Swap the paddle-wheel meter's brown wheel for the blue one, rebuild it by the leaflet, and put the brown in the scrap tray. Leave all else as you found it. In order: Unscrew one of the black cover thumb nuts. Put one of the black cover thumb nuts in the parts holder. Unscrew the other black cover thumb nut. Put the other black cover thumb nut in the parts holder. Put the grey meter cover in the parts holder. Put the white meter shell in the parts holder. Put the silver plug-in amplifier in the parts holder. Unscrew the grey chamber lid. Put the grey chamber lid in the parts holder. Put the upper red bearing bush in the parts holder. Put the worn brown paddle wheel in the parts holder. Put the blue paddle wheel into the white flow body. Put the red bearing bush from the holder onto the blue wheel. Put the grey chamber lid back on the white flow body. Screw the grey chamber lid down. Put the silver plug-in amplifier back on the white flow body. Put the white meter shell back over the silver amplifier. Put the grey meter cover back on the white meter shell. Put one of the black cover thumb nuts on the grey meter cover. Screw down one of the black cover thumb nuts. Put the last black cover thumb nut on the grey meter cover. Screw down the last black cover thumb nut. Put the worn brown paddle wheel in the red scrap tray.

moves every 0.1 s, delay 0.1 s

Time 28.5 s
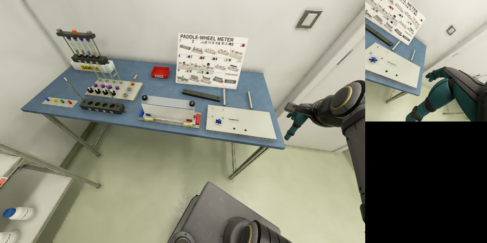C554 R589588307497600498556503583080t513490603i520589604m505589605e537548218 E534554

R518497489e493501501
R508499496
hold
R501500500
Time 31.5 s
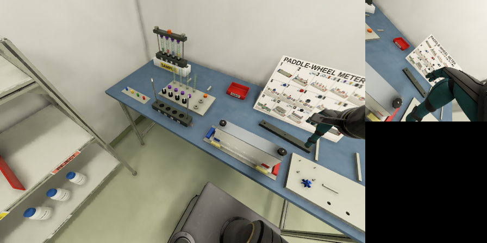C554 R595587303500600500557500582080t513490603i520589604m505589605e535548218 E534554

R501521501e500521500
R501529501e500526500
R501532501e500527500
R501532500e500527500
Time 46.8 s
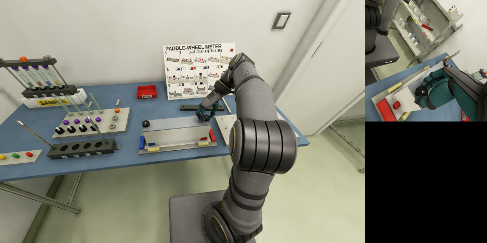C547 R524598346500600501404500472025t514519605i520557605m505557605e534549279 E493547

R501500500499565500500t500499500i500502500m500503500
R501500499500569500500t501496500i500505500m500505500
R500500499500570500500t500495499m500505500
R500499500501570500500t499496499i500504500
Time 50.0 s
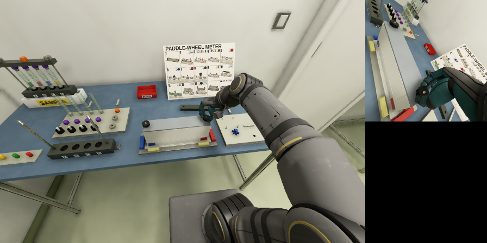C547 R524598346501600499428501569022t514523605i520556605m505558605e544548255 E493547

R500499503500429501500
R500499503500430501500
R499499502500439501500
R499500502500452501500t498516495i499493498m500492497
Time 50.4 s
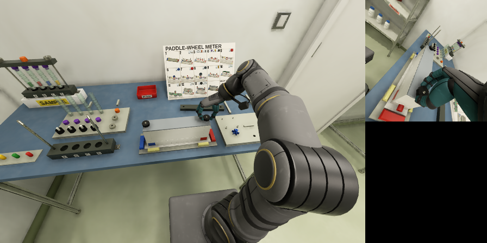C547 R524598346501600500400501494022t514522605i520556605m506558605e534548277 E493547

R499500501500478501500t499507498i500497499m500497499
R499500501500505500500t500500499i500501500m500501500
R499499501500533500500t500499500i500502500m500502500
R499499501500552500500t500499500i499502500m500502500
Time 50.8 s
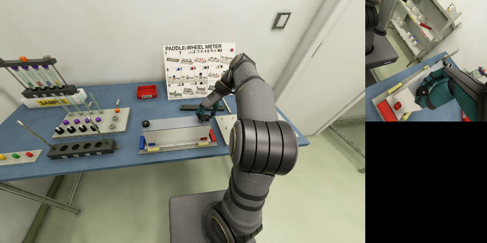C547 R524598346500600500404500473025t514520605i521557605m506558605e534549278 E493547

R500499501500564500500t500499500i500502500m500503500
R500499500500568500500t500497500i500504500m500505500
R500499500500570500500t500495500i500505500m500504500
R500499500501570500500t499496500
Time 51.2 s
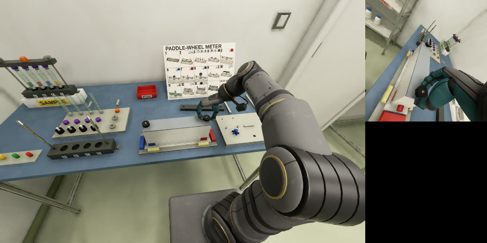C547 R524598346501600499415501553033t514517605i520561605m506563605e544548258 E493547

R500499501501570500500t499498500
R500499501502569500500
R500499501501569500500
R500500501501570499500
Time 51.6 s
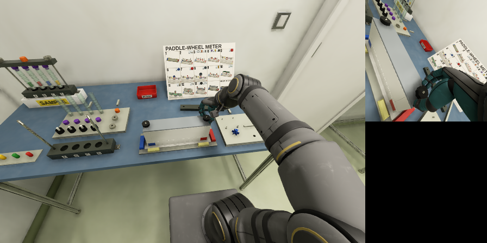C547 R524598346500600499471501596036t513515605i520564605m506564605e539550244 E493547

R500500502500570499500
R500500502500570499500
R501500502501570499500e469495529
R501500501501570499500
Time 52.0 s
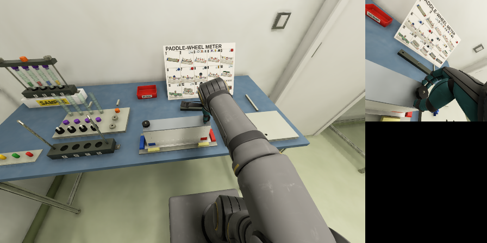C547 R524597346500600499550501587036t513515605i520564605m506564605e526550247 E493547

R501500501501570499500
R500500501500569500500t500503500i500499500m500498500
R501499501500560500500t500506500i500496500m500495500
R502499501500548500500t500506500m500495500
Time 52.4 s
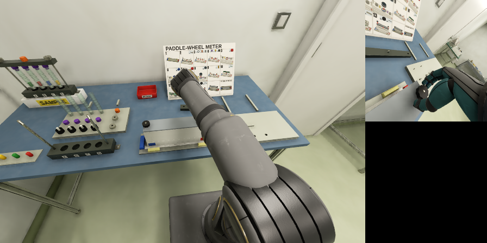C547 R524598346500600500597500523035t513516605i520563605m506563605e529547268 E493547

R502500501500530499500t500506500i500496500m500495500
Rt500505500i500496501m499500500
R500501500499505500500t500500499i500496501m500501500
Rt500501500i499500500m500499500
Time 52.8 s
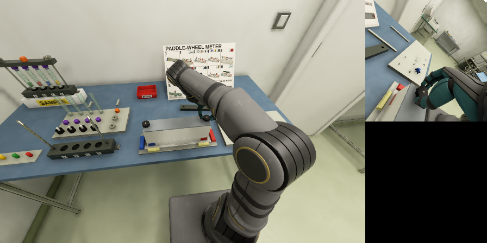C547 R524597346501600500599499488026t512521605i520559606m505560606e534548278 E493547

Rt501507499i499497499m500495499
Rt502514497i499495498m500492498
R501500501500497500500t501510498i500496499m500495499
R501500501500487500500t501511497i500495499m500495498
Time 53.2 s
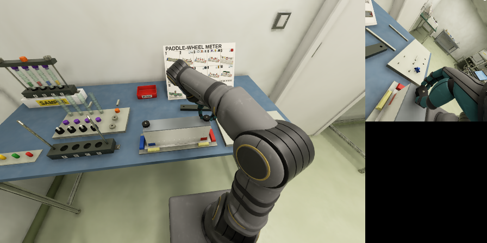C547 R524597346500600500599500488024t513522605i520559605m506558605e535548278 E493547

R501500501500473500500t501512497i499494499m500494498
R500500500500455500500t501513496i499494498
R500500500500441500500
R501499501500433500500m500494498
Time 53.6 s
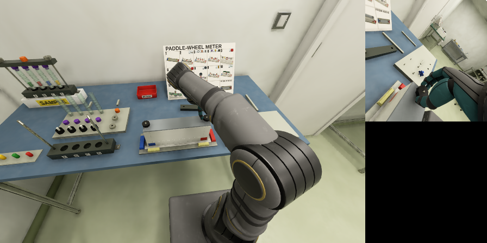C547 R524598346500600499595500531023t513523604i520558605m505558605e526548262 E493547

R501499501500431501500t501514496i499493499m500493498
R501499501501430501500t501516495i499492498m500492497
R501499501501430501500t501518495i499491498m500491497
R500499501501430500500
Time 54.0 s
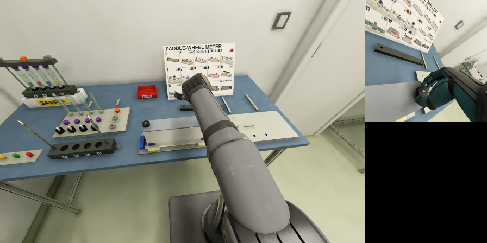C547 R524598346499600499551501586023t513523604i520558605m505558605e527551244 E493547

R500500502501431500500
R500500502501431500500i499492498
R501500502500431500500
R500500502500430499500
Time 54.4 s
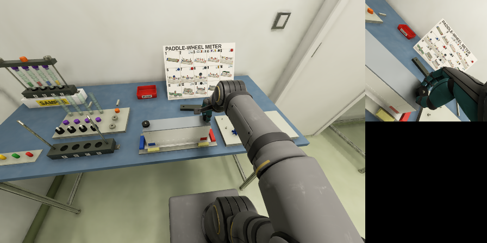C547 R524597346499600500472500596022t512522604i520557605m505558605e540550245 E493547

R500500502500430500500
R500500502500430500500
R500500502500430500500
R499500501500430500500
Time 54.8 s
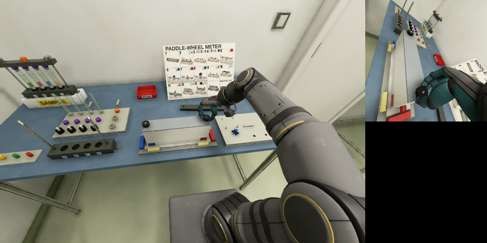C547 R524597346500600500407500536022t513522605i520557605m506557605e542547262 E493547

R499500501500433500500
R499500501499443500500
R499500501499461500500t500513496i499496499m500495498
R499500500499489500500t499503500i500499500m500499500
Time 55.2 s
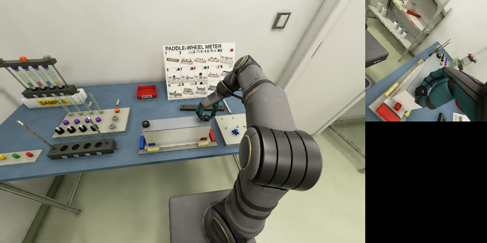C547 R524597346500600501405500469022t515521605i520557605m506556605e532549281 E493547

R500500500499516500500t499499500i500501500m500501500
R500500500499542500500t498499500i500501500m500502500
R501500500499558500500t499499500i500502500m500503500
R501500499499567500500t500499500i500503500m500504500
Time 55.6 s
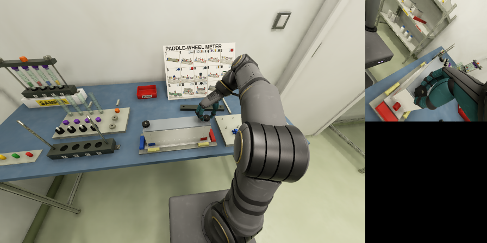C547 R524597347500600500400500493027t513519605i520558605m506558605e537548272 E493547

R500500499500569500500t501495499i500505500m500505500
R500499500500570500500t500496499m500504500
R500499500501570500500
R501499500501570500500t499499500
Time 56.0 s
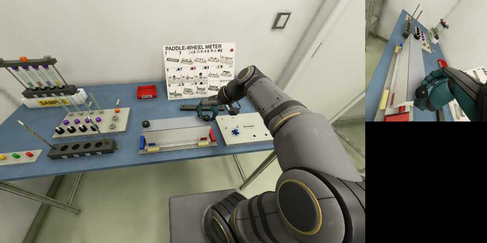C547 R524598346500600499426501568035t513515604i520563605m506563605e545549251 E493547

R501499500501570500500
R500499501500570499500t500501500
R500499501500570499500t500501500
R500500502500569499500
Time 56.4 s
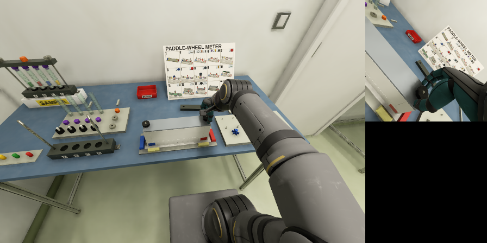C547 R524597346499600499499501600036t513515604i520563605m506563605e534551243 E493547

R501501502500570499500
R501501502500570499500
R501500501500570499500
R501499501500570499500
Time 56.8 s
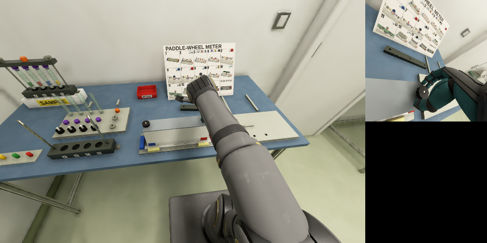C547 R524598346499600499573501569035t513515604i520563605m506563605e525549253 E493547

R501499501500566499500t500504500i500497500m500496500
R502499501500556499500t500505500i500496500m500495500
R502500501500538499500i500496500
R501500500500511500500t500504500i500496500m500495500
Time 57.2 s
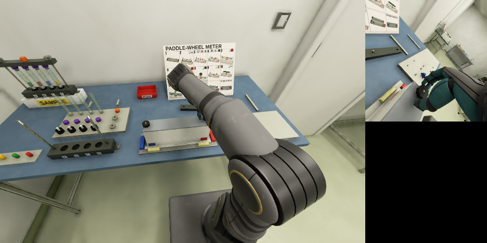C547 R524597346500600500600500502029t513518604i520561605m506560605e533548274 E493547

R500500500500483500500t500504500i500496500m499500500
R500500500500458500500i500496500
R500500500499442500500t500501500i499500500m500498500
R501500500499433500500t500507498i499497499m500494498
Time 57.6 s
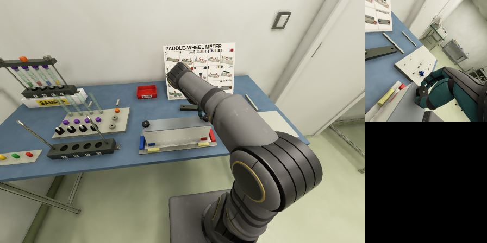C547 R524598346500600500598500522025t513521605i521558605m505560605e527548262 E493547

R501499500500430500500t500514496i499493498m500490497
R501498500501430501500t500518494i499491497m500490496
R501498501501430501500t500517495i499491498
R501498501501431501500t500517495m500490497
